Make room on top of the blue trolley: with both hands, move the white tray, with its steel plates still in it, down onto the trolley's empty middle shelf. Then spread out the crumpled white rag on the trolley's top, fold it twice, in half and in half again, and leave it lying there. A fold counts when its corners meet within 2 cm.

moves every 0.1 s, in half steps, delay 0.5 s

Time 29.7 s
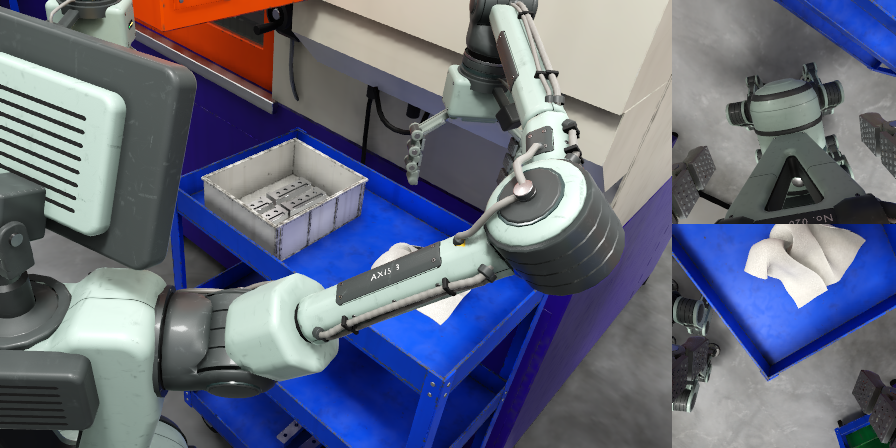C536 R550609433500600500600500505116e547565350 L434596428500600500600500504116e353554411

hold
R500496500 L500496500
R500484500e500484500 L500484500e500484500
R500468500e500466500 L500468500e500466500
R500454500e500456500 L500454500e500458500
R500448500e498456501 L500448500e502458499
R500454500e498458501 L500454500e502458499
R500460500e500460500 L500460500e500460500
R500462500e500460500 L500462500e500460500
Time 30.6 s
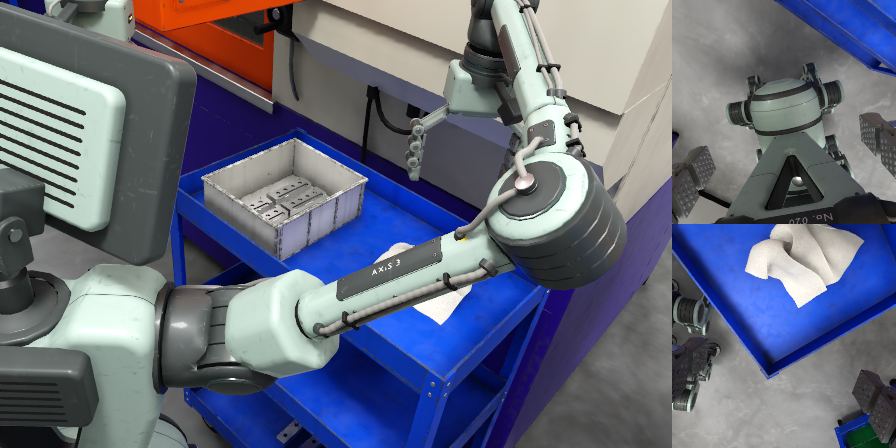C536 R550606433500600500600500505116e546564350 L434593428500600500600500504116e353553411

R500462500e500462500 L500462500e500460500
R500462500e502462499 L500462500e500462500
R500468500e502464499 L500468500e498462501
R500484500e503474496 L500484500e496472502
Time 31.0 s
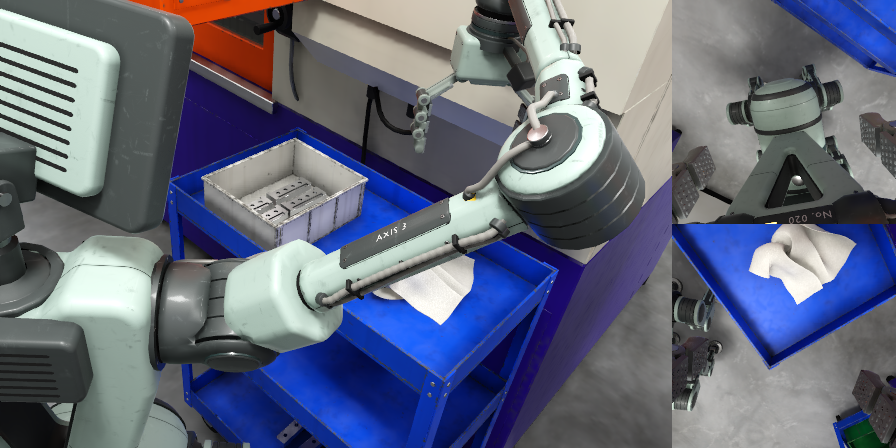C536 R550595433500600500600500505116e546554350 L434583428500600500600500504116e353543411

hold
R500500500
hold
hold
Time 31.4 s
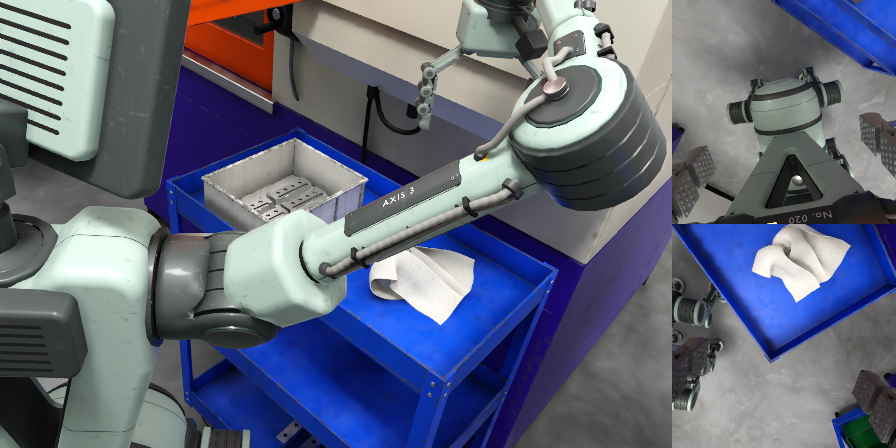C536 R550587433500600500600500505116e546545350 L434574428500600500600500504116e353535411

hold
R501502502
R500510509499498498500
R498524521500496496500e512508519
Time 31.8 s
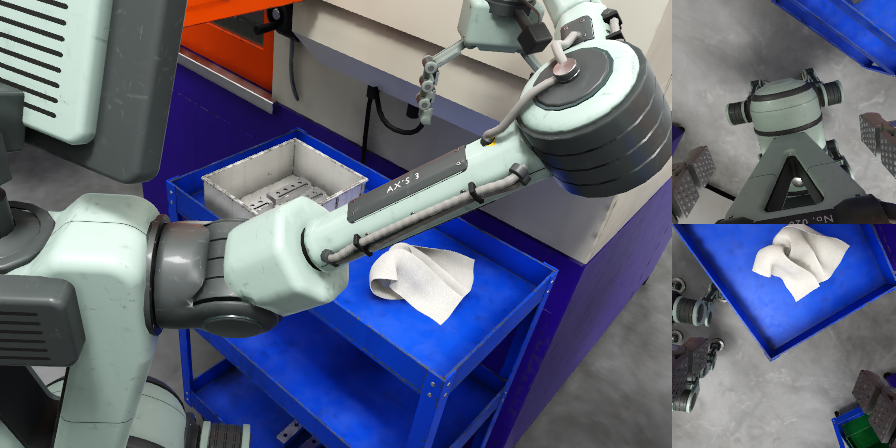C536 R550586433500600500600500505116e547542350 L434573428500600500600500505116e353531411

R495540534500494496500e524518528
R492556545502494495500e529526539
R486572556504490494500e533534546
R481584564505488493500e538544552
R472594568510486493500e542556555
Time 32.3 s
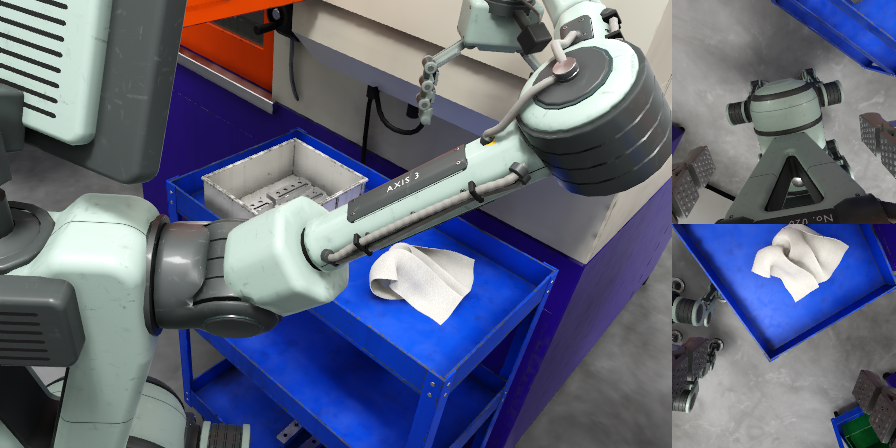C536 R550587435501600500600499506116e548543352 L434573428500600500600500504116e353531411

R462602571514486497500e543570554
R453608571519486502500e544584551
R443608568524486503500e543596545
R431602562530486510500e539608536
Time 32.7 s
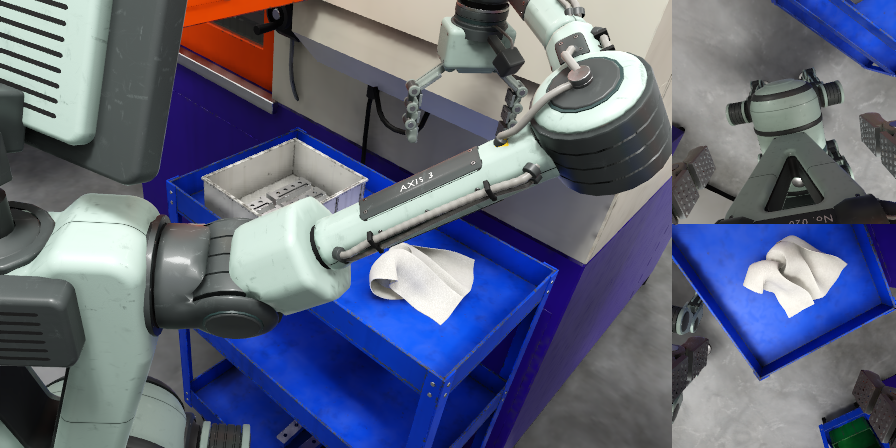C536 R548599444505600501599495511116e553547359 L434573428500600500600500504116e353531411

R425592556532490515500e534616523
R424578548534494518500e528620510
R426562540538496521500e523628493
R433544532540500525500
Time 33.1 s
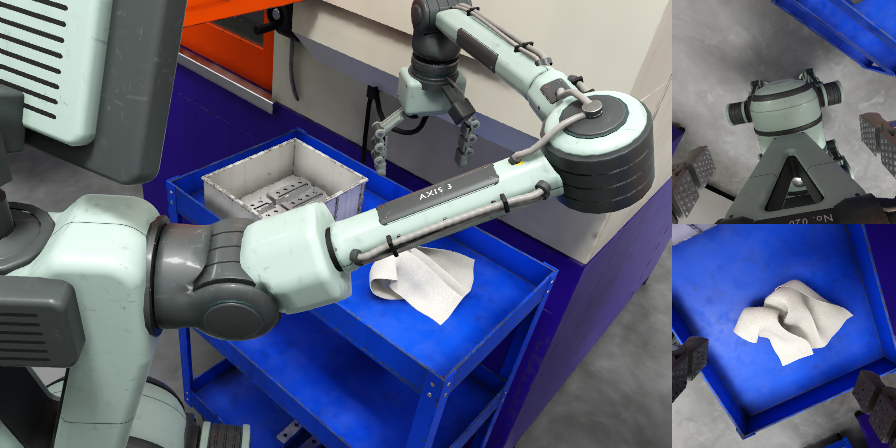C536 R540621460507599510597491521116e562562372 L434573428500600500600500504116e353531411

R442526523539504527500e506620468
R452514516536508526500e498610461
R468504507534510523500e492600450
R479492502533510521500e489584443
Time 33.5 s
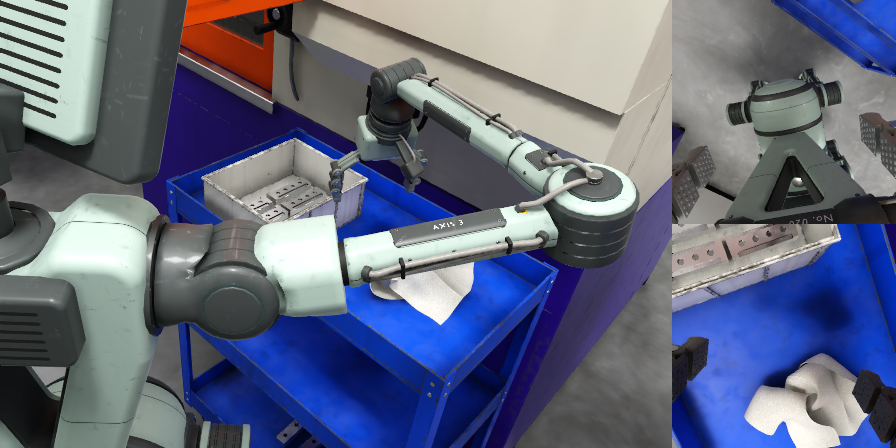C536 R524642472497595532596494526116e569584379 L434573428500600500600500504116e353531411

R489488497530512518500e486566442
R497484495525512514500e485552449
R501484493519510511500e485540458
R504488494515508508500e488530463
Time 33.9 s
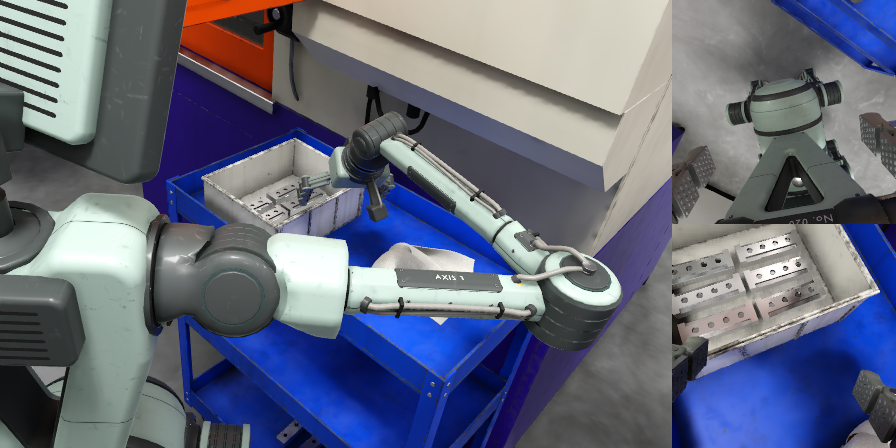C536 R512649477483581557597505523116e570608373 L434573428500600500600500504116e353531411

R504490495512506505500e491518473
R503494496506502504500e495510482
hold
hold
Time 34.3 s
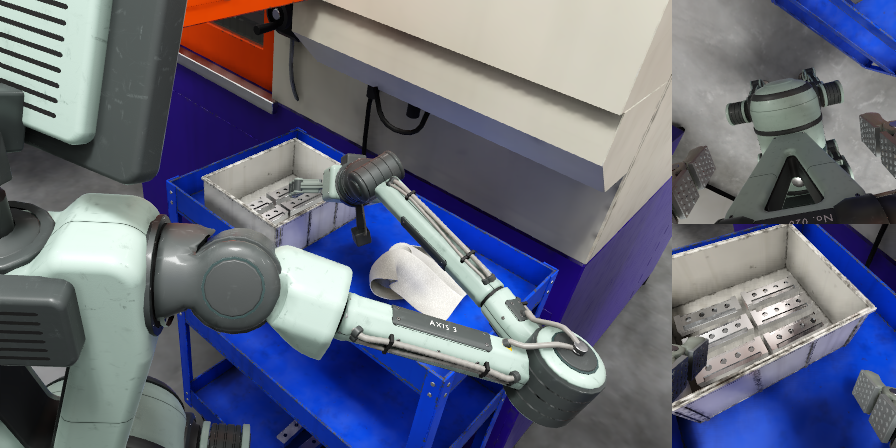C536 R509647477479561576598514516116e567626359 L434573428500600500600500504116e353531411

R500500500
hold
hold
L501502502
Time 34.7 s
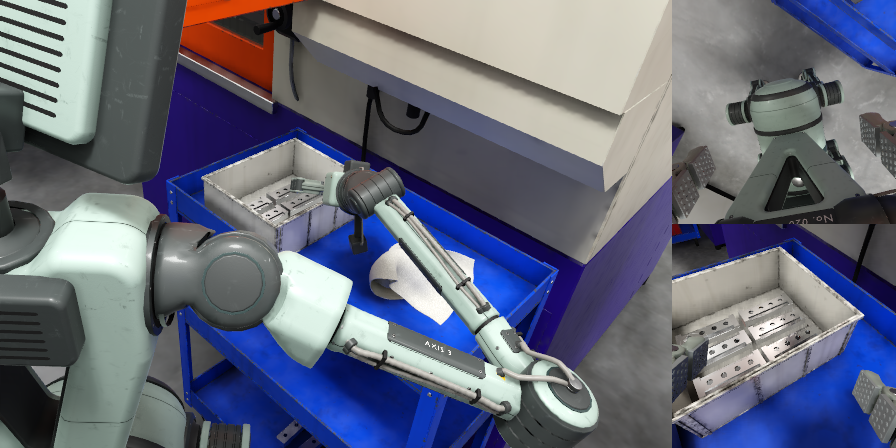C536 R510644476479555581598517514116e565628355 L434573428500600500600500504116e353531411

L501508506501504497500
L503516514500508496500
L506524524501510493500e489524526
L511534530503514487500e484534535
L511542535503520485500e479542538
L514550540505522484500e476550541
L517556543506524481500e474560545
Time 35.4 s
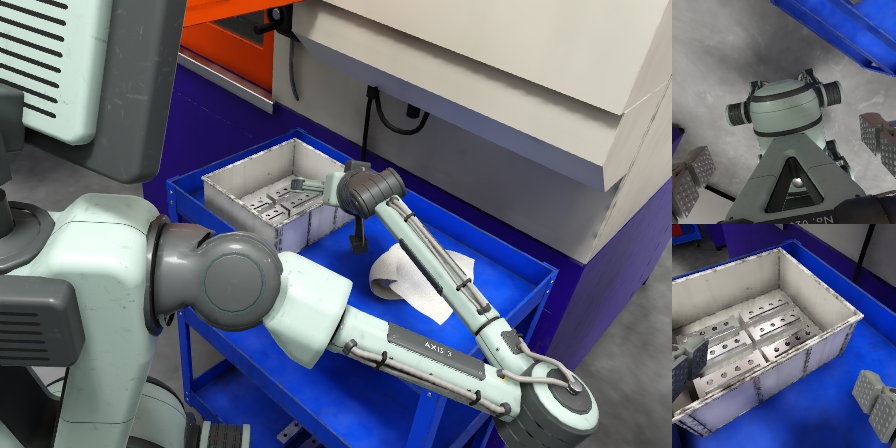C536 R510644476479555581598517514116e566628355 L434574429501600500600499502116e352532412

L522560543509528478500e470570547
L522564543510528475500e465578545
L523566540512528471500e465584541
L525564536514530470500e462592535
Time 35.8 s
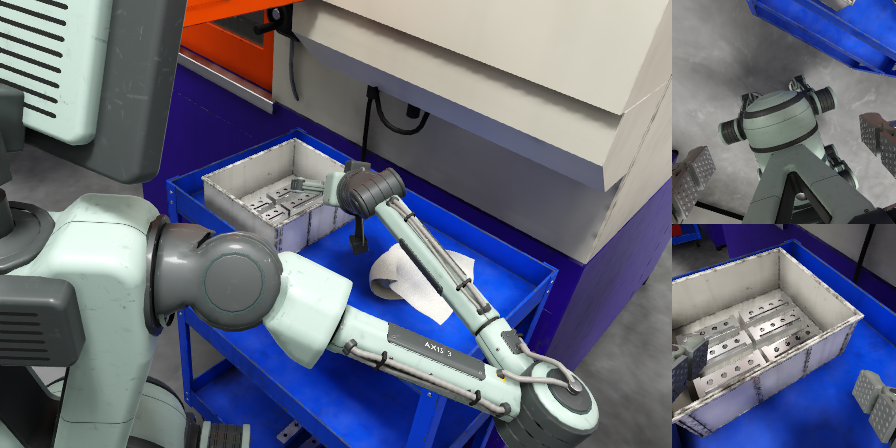C536 R510644476479555581598517514116e566628355 L436581435509600501599491492116e349539419

L525562532518530470500e465596529
L525560527520528469500e464600521
L523554522522526468500e463598512
L521548519523524470500e467598506
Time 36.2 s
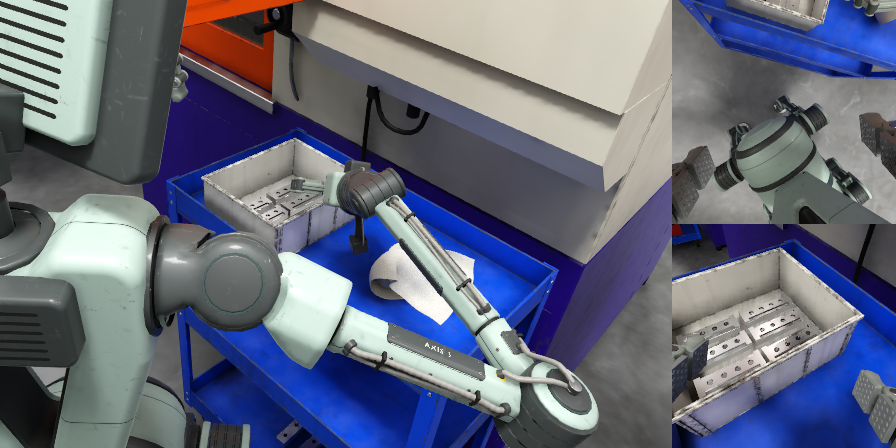C536 R510644476479555581598517514116e566628355 L441595445526597503593476471116e343554429

L520544512524522472500e468594499
L515538508525520474500e469590491
Re500498500 L511530503525516474500e470584486
L509524500524512476500e477576482
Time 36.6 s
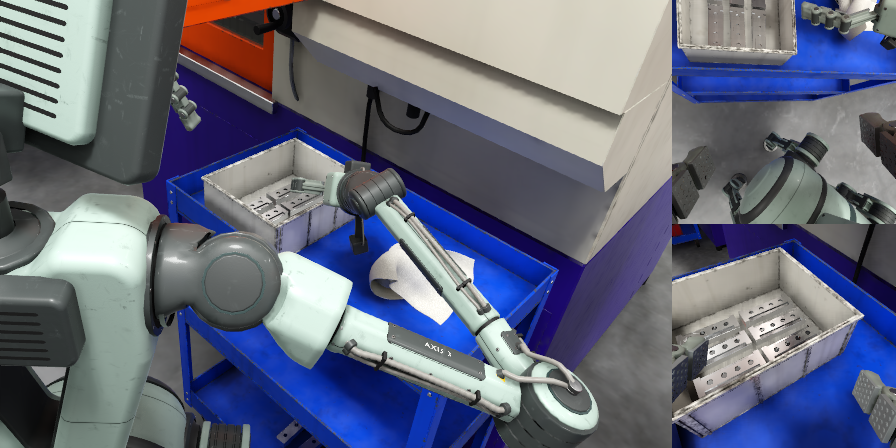C536 R510645476479555581598517514116e565628355 L447609452548587507576462447116e335575436

L508518498523512479500e478564480
L504516498520510483500e480556479
L501512497518506486500e484546481
L500508496514504488500e489536483
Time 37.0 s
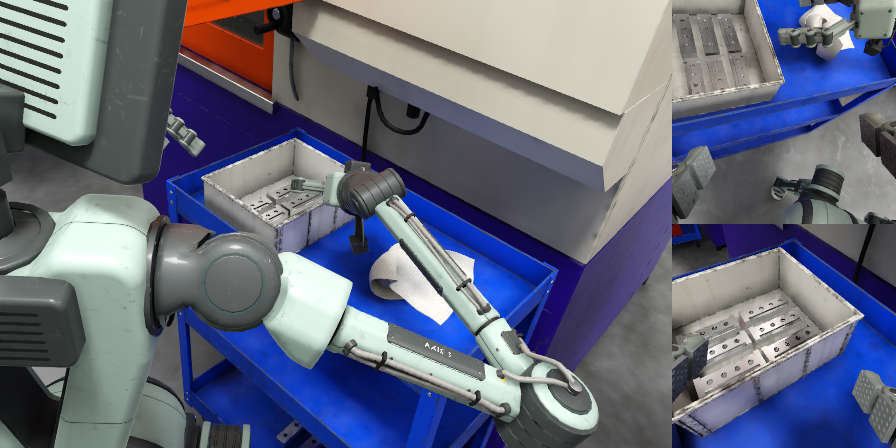C536 R510645476479555581598517514116e566628355 L451619456568573511556460427116e328596436

L502504495510504493500e492526488
L501502497506502495500
L500502500
hold
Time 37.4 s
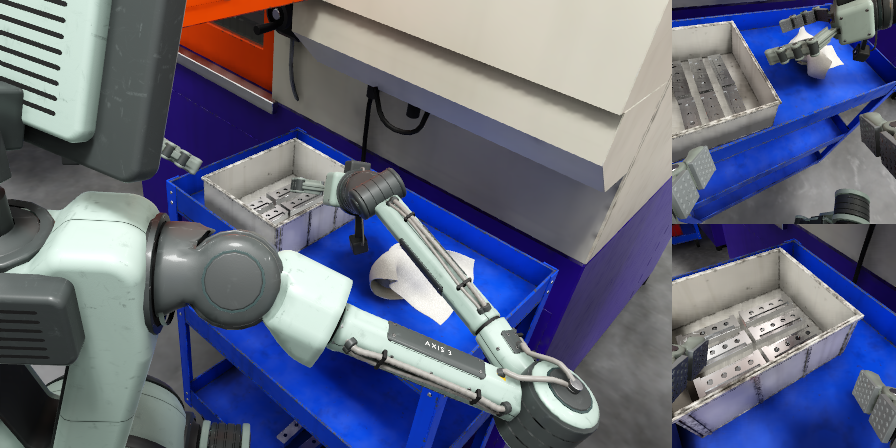C536 R510645476479555581598517514116e565628354 L452623455579559516542466416116e323611431

hold
hold
Re490532498
Re475564504
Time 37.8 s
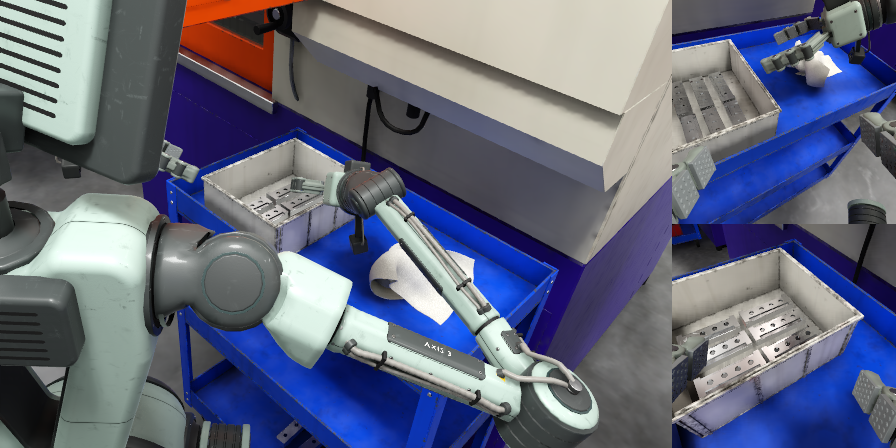C536 R510644476479555581598517514116e566628355 L453624455584552519538471412116e321617428

Re468574507
Re464574509
Re459576512
Re453576517
R500500500500502500500e447574520
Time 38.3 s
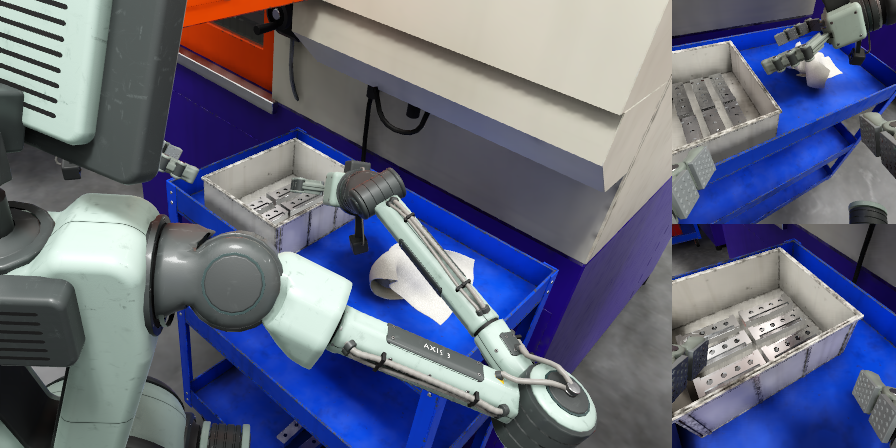C536 R510645476479555581598517514116e563635355 L452624454584551519538471412116e321617428

Re443572525
Re439570529
Re433566532
Re438554532
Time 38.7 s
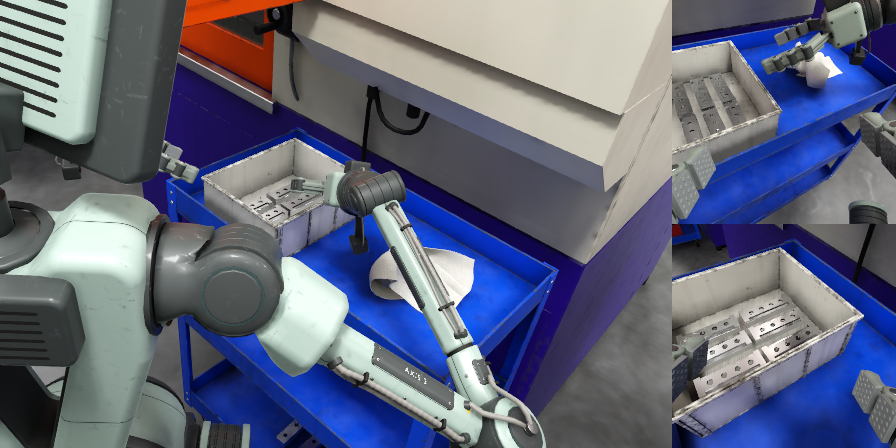C536 R510644476479555581598517514116e556647357 L453624454584551519538471412116e321617428

hold
R500500500500500500500
hold
hold
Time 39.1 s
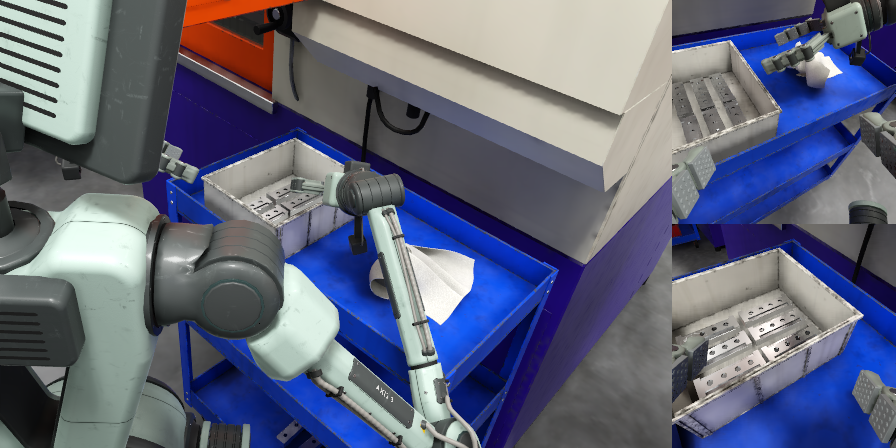C536 R510645475480554581598517513116e540667364 L453624454584551519538471412116e321617428

Le504510500
Re495504503 Le512534501
Le522554500
Le528564497
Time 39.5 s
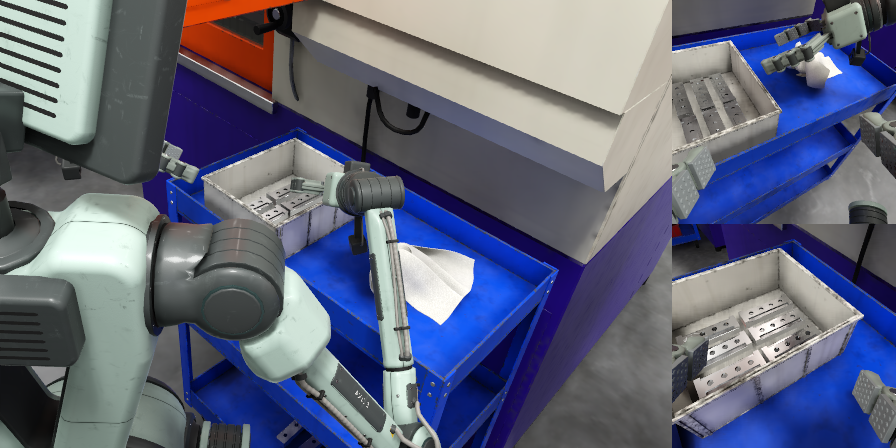C536 R509644475479554581598517513116e536671366 L453624454584551519538471412116e321617428

Le534566496
Le536564495
Le542564494
Le536550495
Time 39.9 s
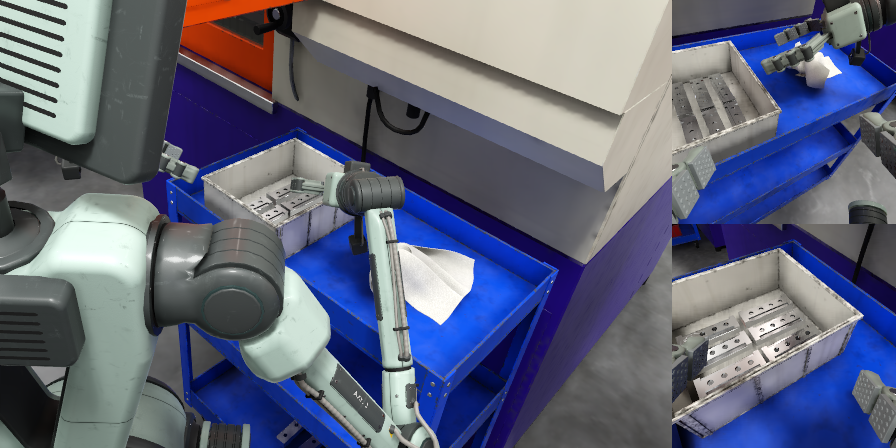C536 R509644475479554581598517513116e535671367 L452624454584551519538471412116e323624428

hold
hold
hold
R496502506501508502460 L512516541500500500460
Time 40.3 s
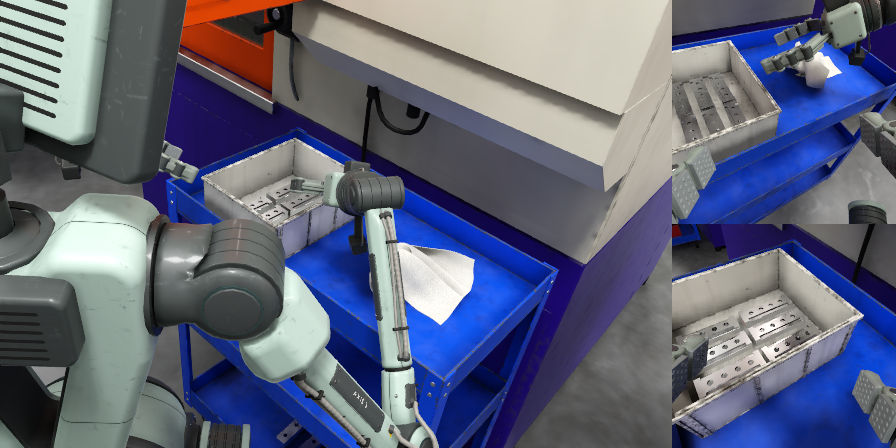C536 R509644475479554581598517513116e535671367 L452624454584551519538471412116e329635427

R493504513500518504460 L524530582500500500460
R492506515501522506460 L527538596500500500460
R491504514503520505500 L526536595
R493504513502520504460 L526534595
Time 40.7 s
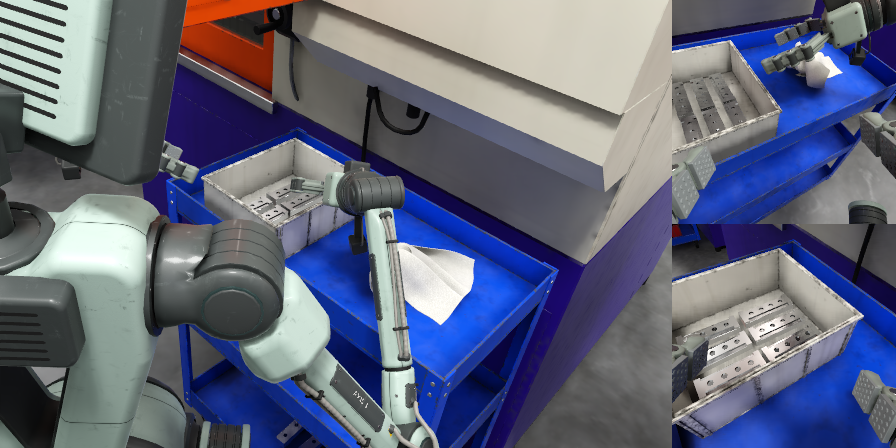C536 R509644475479554581598517513116e535671367 L453624454584551519538471412116e333642427

R494506514500520504468 L526536595500498500462
R491504514503520505500 L526536595
R491504514503520505500 L526536595503498501500
R493504513502520504500 L526536595
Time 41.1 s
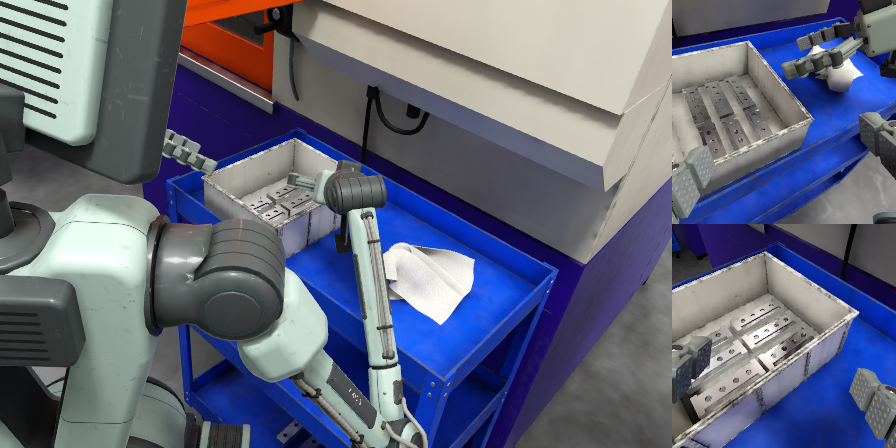C536 R508645478490553584598521499103e531674370 L458632474584551518537470412108e341643430

R493508513500520504500 L525536593
R492514511500518504500 L523536580
R494520510502514504500 L518540565
R496530506501508502500 L511544544
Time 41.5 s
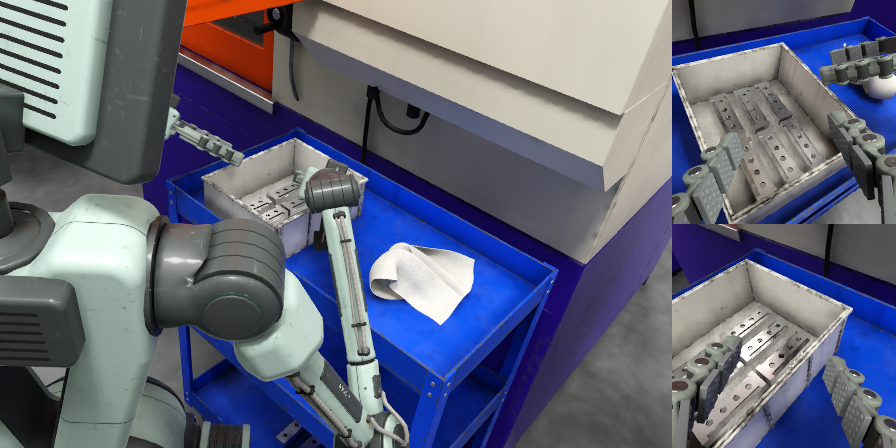C536 R506646481500552585596524486071e527676373 L463639492584552518537470412073e349643434

R499542503500504500500 L506548524
R500548500 L503550510
R499546498 L500548504
R499530498 L500530500
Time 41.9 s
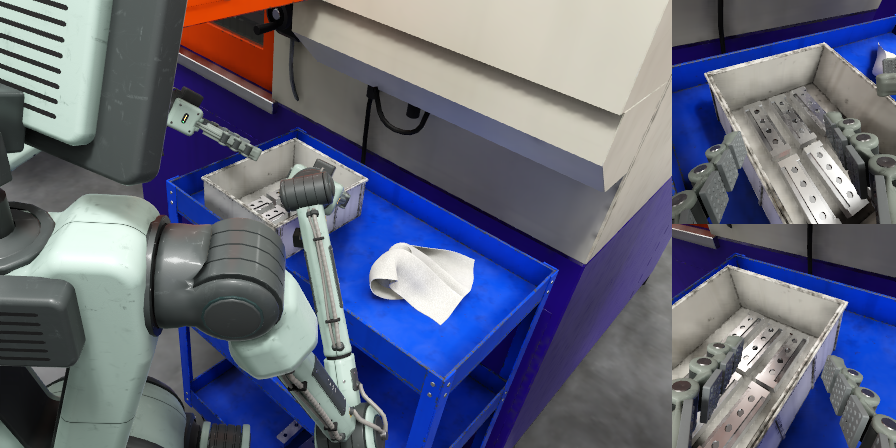C536 R505649484511552585592527472071e520679378 L469647511584552518537471412070e362640439

L500510500500500500500
hold
hold
R500500500500500500460 L500500500500500500460
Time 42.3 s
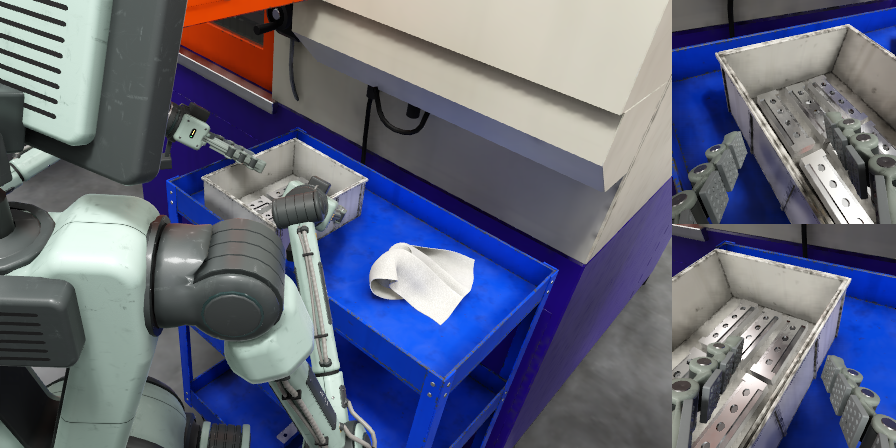C536 R504659484513551585591527469071e516682370 L470659516584552519538471412070e368644438

R500500500500500500460 L500500500500500500460
R500500500498500501460 L500500500500500500460
hold
L500500500500500500460
R500500500502500499460 L500500500500500500460
R500500500502500499460 L500500500500500500463
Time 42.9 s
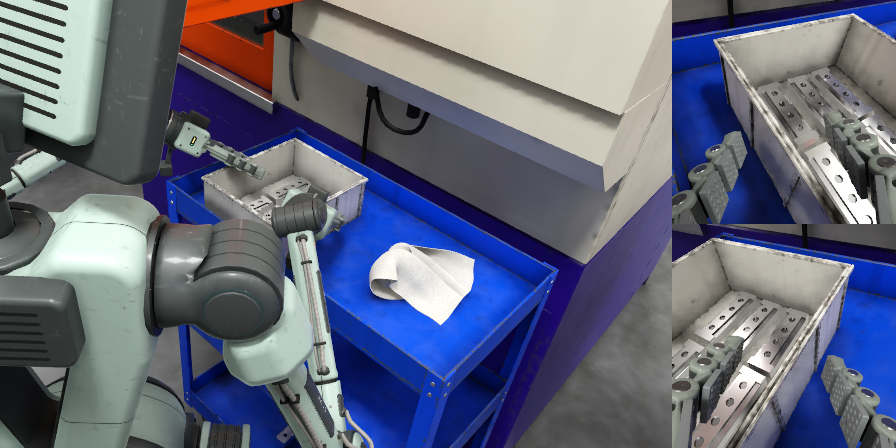C536 R504660484513551585591527469071e515682368 L470661516584552519537471412070e368644438

R500500500500500500460 L500500500
R498500501500500500490
R498500501501498502490
R497500504502494504490
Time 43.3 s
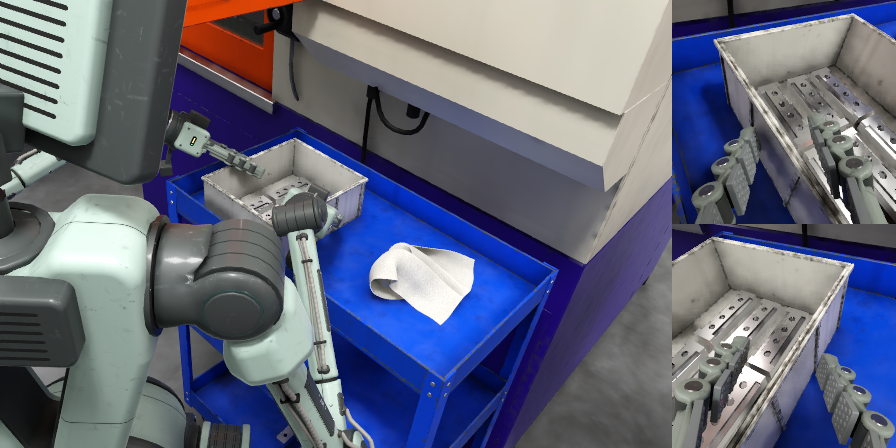C536 R504661484513552584591527469055e515682369 L470661516584552519537471412037e368644438

R496500505504492503490
R495500503504492503490
hold
hold
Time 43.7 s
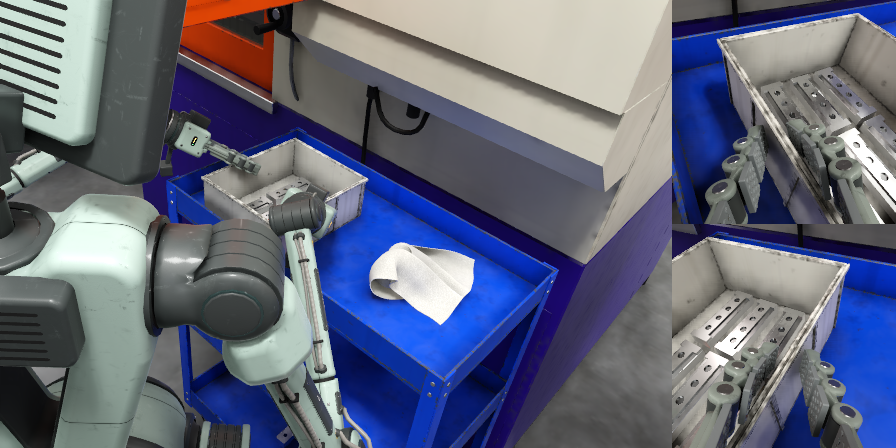C536 R505660484516552584590526466030e514682370 L470660516582552521540472413030e367644438

hold
hold
R496474505 L501474497
R496448505505492502500 L501448497
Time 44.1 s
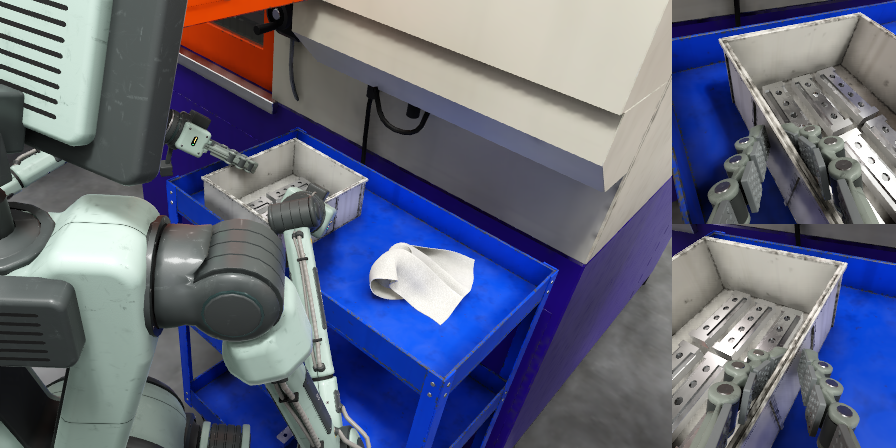C536 R505660484517553583590526465027e514682370 L470660516582553522541473413028e367644438

R495426503509492500472 L504424495501508493500
R495416498 L504414491
R496420500 L504416491e501466515
R497430504509494500500 L504424494501510493500e500468513
R496450502 L504446494e504482507
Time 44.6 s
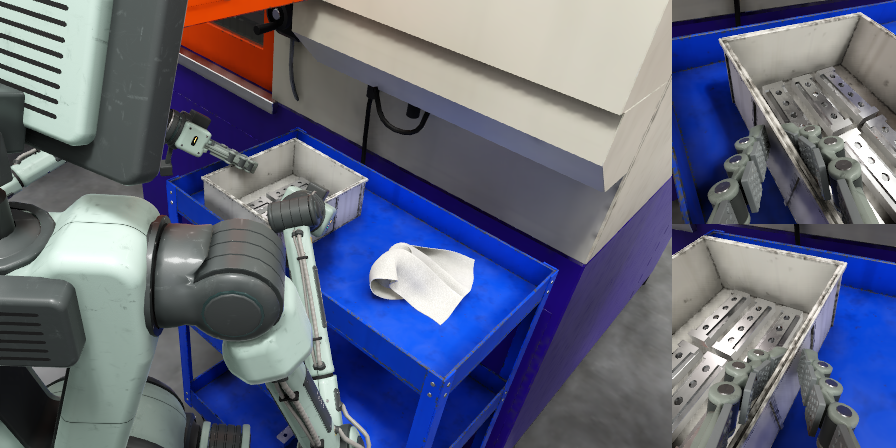C536 R505659485516554583590527466026e515682374 L469659517581554522542472414026e367643439

L504468491e504492503
R494484501 L505480493501508493500
hold
L504480491
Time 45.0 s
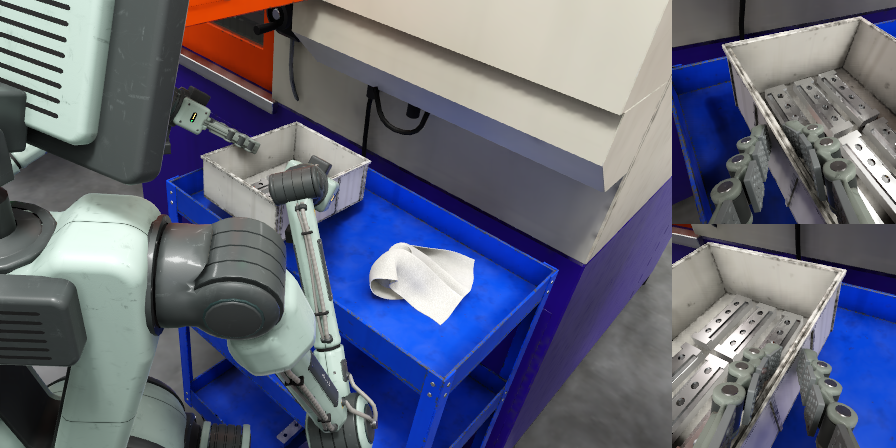C536 R505647484517554583590525465025e517679384 L469647517582553522542472413025e366638441

hold
hold
R461480511508488503500 L469478500501506493500
R427478524508486503500 L435474509501504493500
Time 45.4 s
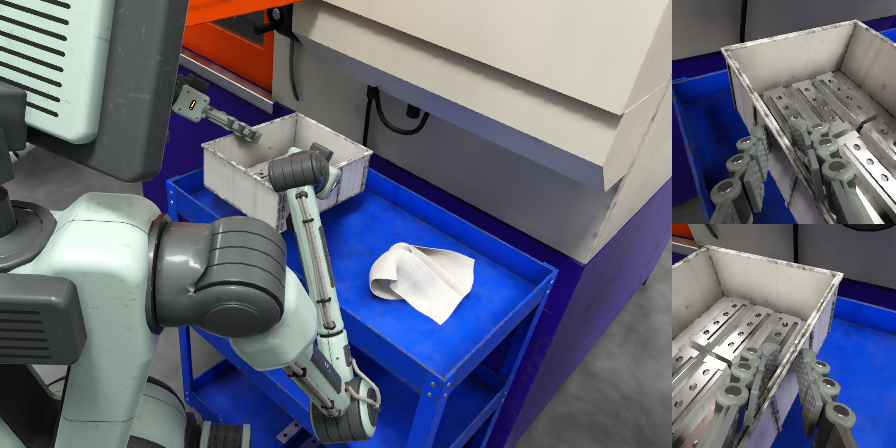C536 R505642485518553583590525465024e518678388 L469643517582553523542473413025e365636442

R411478528508486503500 L417474513501504493500
R416478525508484503500 L421474509501504493500
R419478521508482503500 L423476503501502493500
R416474516508480503500e476498528 L421474500501502493500
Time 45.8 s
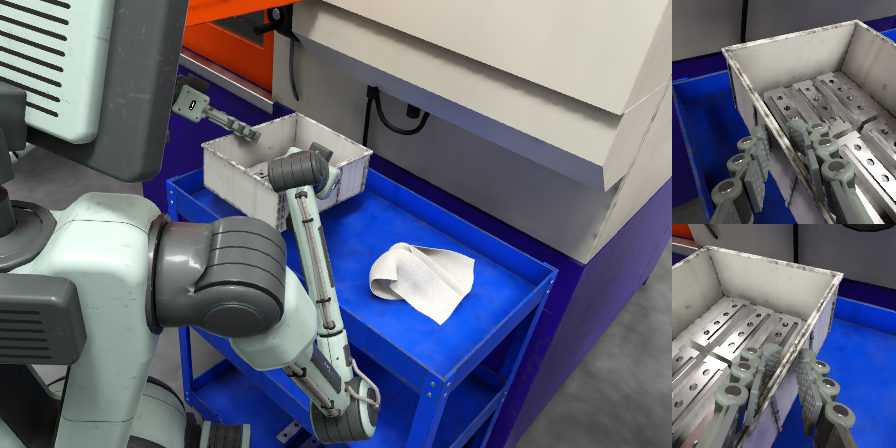C536 R505642484518553583590525465023e518678388 L469643517582553523541473413024e365636442

R416476512507480505500e478500523 L421478491502500495500
R418480506507476505500 L421478482502498495500
R417482500507474505500 L423480472502496495500
R417482495507474505500 L422480466502494495500
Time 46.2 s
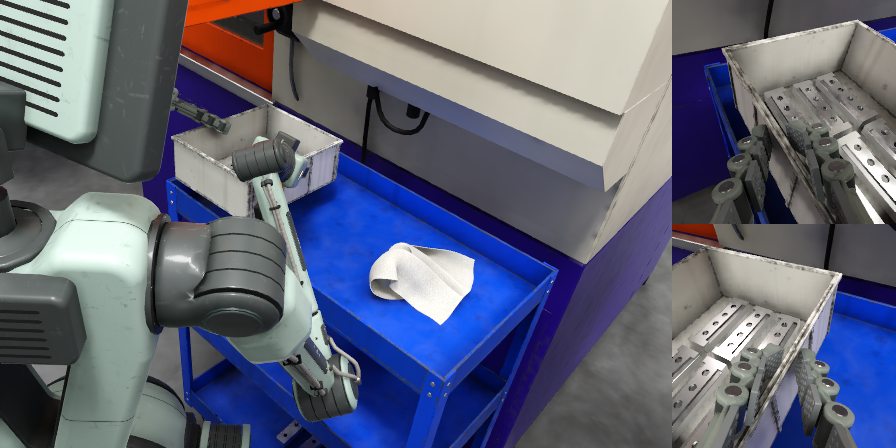C536 R490641490516552584592524468023e510678398 L453641521581552526545473415024e355637439

R417484491507472505500 L424482461502494495500e432508451
R418484488507472505500 L424484458501494493500e431506445
R418484488507472505500 L425484455501494493500
R415484487505472506500 L424484453502492495500
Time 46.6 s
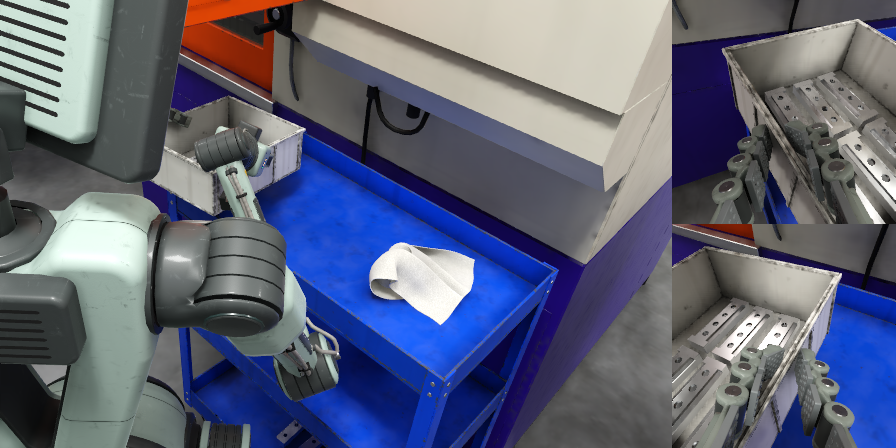C536 R473639492510552585594524475022e503677406 L434640521579552533551473418024e342639433

R415484487506472508500 L425482455502494495500
R416484489506472508500 L426482457502494495500
R418486488505472506500 L426484457502494495500
R418486484505472506500 L427486454502494495500
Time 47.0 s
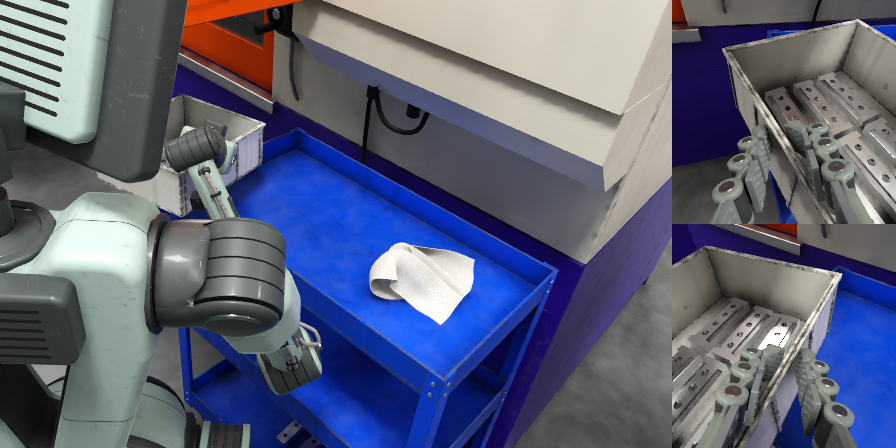C536 R455639491498552586597523488022e495677408 L412640513574551544562473427023e322641418

R422490479506472508500e493504495 L432488450504492494500
R426494475505470509500 L435492443504492494500
R434500468504470507500 L443500437503492496500
R440506461504470507500 L450506433503492496500e451432404
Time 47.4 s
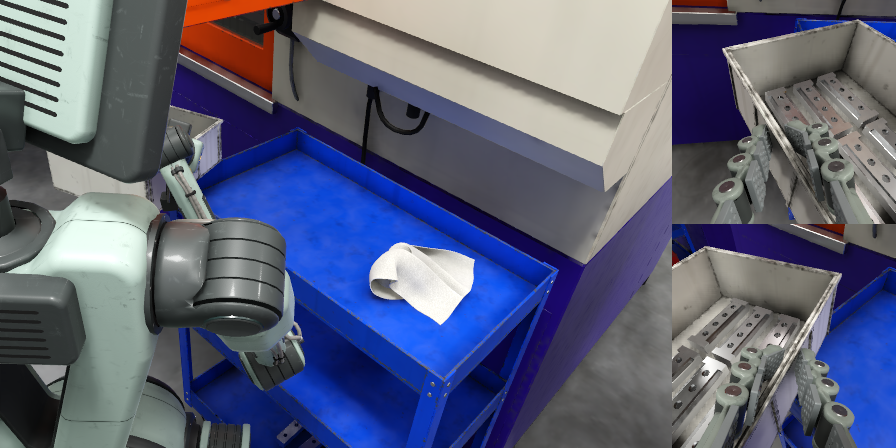C536 R440639489488551585597524500022e490677410 L395640506568551553571473435023e312640406

R451514458504472507500 L460512431503494496500
R462520457502474508500 L471518434503496496500
R480530461502478508500 L491530444501500497500
R497542463502482508500 L510542454501502497500
